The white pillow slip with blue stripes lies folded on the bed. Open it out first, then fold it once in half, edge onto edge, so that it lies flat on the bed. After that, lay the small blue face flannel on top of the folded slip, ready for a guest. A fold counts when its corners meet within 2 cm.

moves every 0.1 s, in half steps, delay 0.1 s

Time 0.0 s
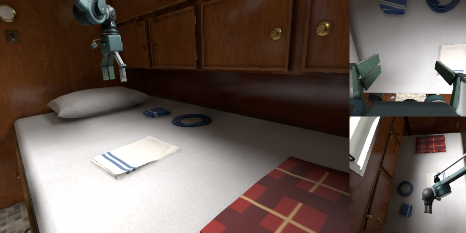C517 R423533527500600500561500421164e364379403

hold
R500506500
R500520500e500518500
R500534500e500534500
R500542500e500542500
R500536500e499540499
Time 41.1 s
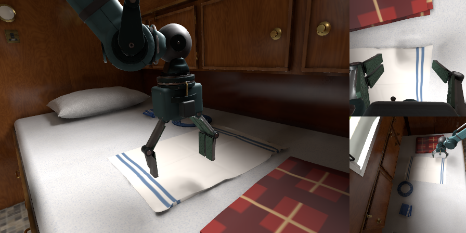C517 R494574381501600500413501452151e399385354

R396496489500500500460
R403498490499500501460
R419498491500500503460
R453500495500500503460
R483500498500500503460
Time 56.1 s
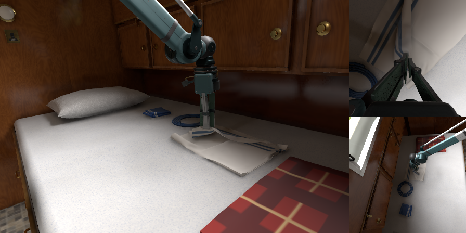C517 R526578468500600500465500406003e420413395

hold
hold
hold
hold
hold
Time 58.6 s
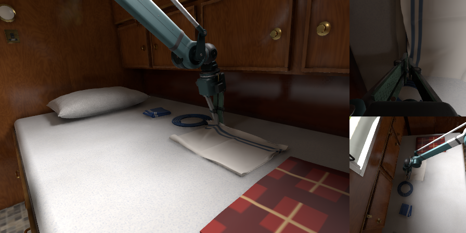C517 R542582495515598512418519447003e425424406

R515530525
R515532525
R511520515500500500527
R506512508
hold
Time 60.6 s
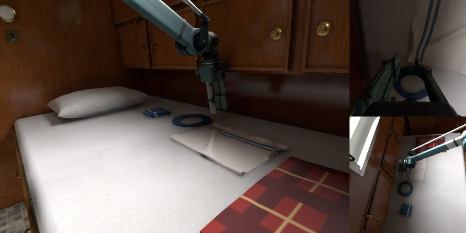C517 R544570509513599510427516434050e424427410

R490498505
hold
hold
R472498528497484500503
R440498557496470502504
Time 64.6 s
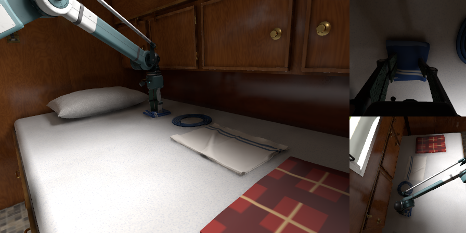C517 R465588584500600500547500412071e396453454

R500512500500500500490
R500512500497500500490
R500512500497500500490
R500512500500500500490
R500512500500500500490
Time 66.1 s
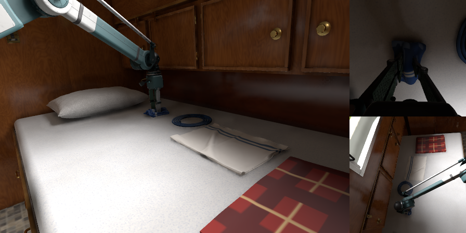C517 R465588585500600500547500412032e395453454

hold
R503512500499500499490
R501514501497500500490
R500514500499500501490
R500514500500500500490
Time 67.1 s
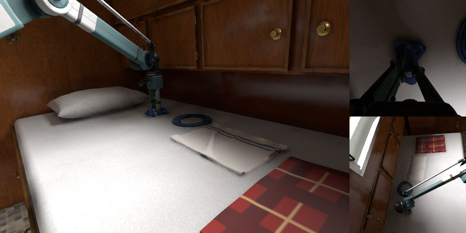C517 R465588585500600500547500412018e395453454

R501514499
R501510499
R498498496
R495484490
R491460483
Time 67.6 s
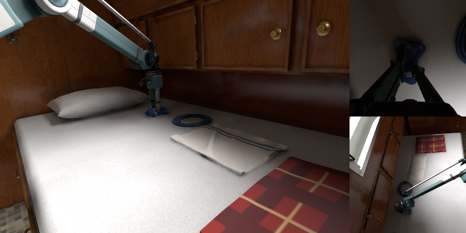C517 R465587584500600500547500412017e395452453

R489438479
R488422475
R488424475
R491452483
R497484494499500501500
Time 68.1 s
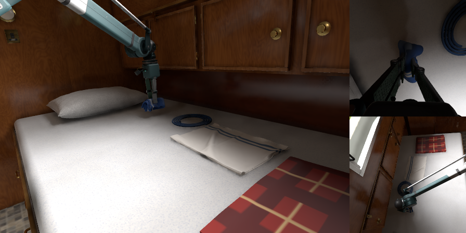C517 R462570578501600501547500412017e392438446

hold
hold
hold
hold
hold
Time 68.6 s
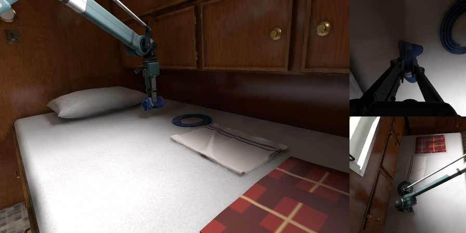C517 R462569578500600500547500412017e391437446

R525500463
R550500424
R560498408503498500500
R557500411
R558500410
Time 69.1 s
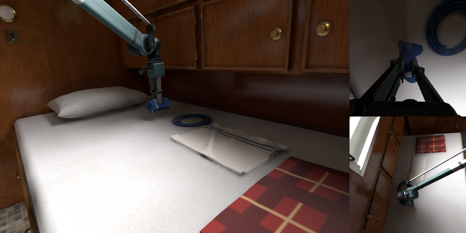C517 R472569562501600502548501412017e394429438

R560500411497498500500
R558500412
R558500412
R558502410497498497500
R558500410
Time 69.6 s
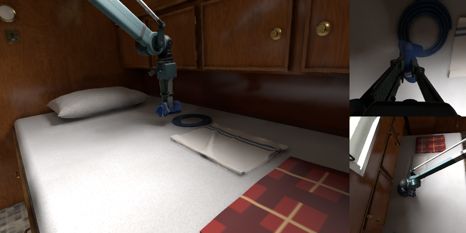C517 R488569537501600502549501413017e401421426

R558502412499498499500
R558500412
R558502412499498499500
R557502411
R557502411499498499500
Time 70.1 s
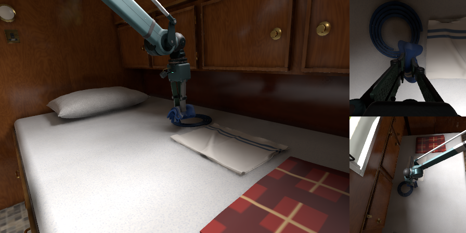C517 R504570513502600503550501414017e407415414

R557502411499498499500
R558504412499498499500
R558502412499498499500
R558504412498496496500
R557504411
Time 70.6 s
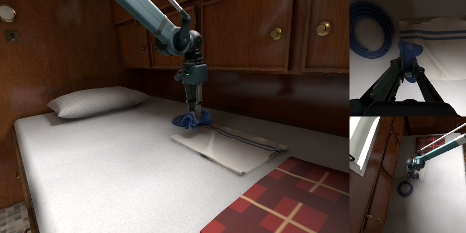C517 R520570488503600504552502414017e413411402

R557506411
R558508412499498499500
R556518415500496497500
R550532424
R538550443
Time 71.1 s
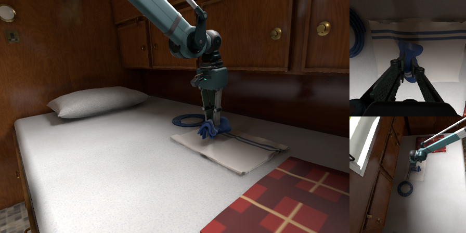C517 R535574464504600505553502415017e420411392

R524564462499498499500
R516556477
R509538484499498499500
R504518493
R503510497
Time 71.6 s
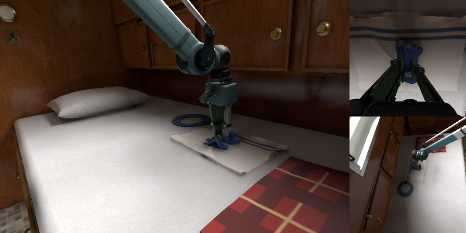C517 R540587455505600505554501416017e428417390

hold
hold
R500506500499498499510
R500504500499498499533
hold
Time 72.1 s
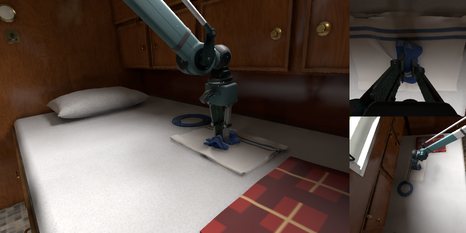C517 R540586455505600505554501416017e428417390

R501504499
hold
hold
hold
R499502501500500500522
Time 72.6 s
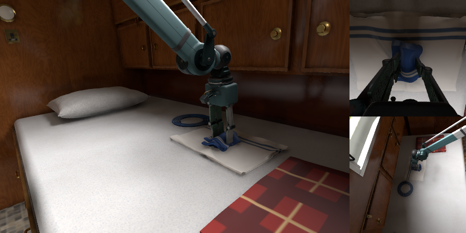C517 R541587455506600504554501416050e428417390

R499504501
hold
hold
R500496503500500500497
R500472503
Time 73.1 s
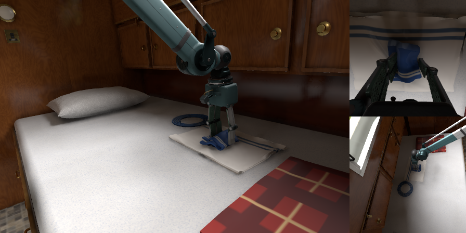C517 R541587455505600505554501416072e428417390

R500444500
R496420496
R490410491500500500504
R472416472
R455432451501500499508
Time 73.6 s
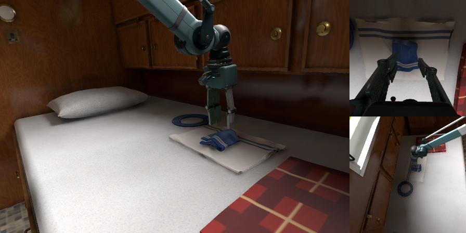C517 R539568453505600504554501416069e421409386

R442448436
R437462429500500500509
R434472427
R433480428499500501504
R432486427
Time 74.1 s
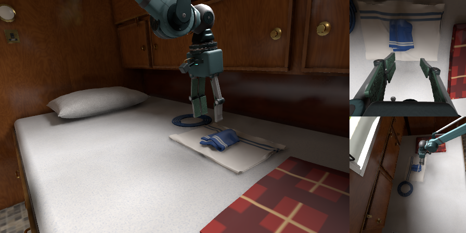C517 R522556435507600505555501416085e405393373

R432490427497500503504
R437494432
R448496444
R470500467
R491500489
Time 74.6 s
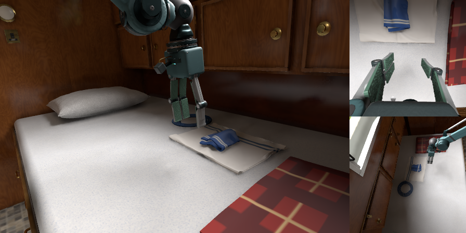C517 R506554418507600506555501416090e390383363

hold
hold
hold
hold
hold
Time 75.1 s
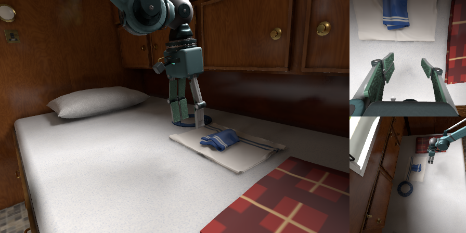C517 R505554417506600505555501416090e390382362

hold
hold
hold
hold
hold
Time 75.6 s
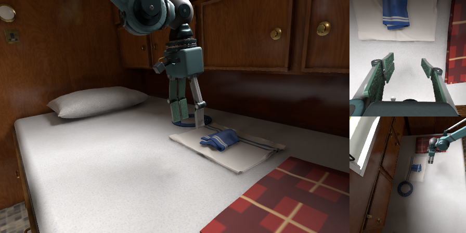C517 R505554417506600504555501416090e390383362

hold
hold
hold
hold
hold
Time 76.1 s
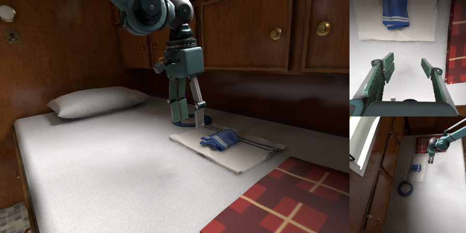C517 R505554417506600504555501416090e390383362

hold
hold
hold
hold
hold
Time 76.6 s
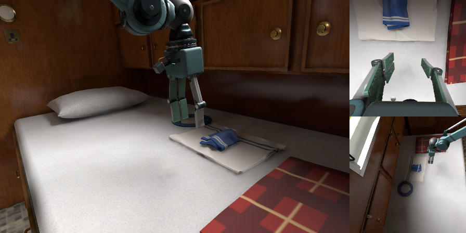C517 R505554417506600504555501416090e390383362

done
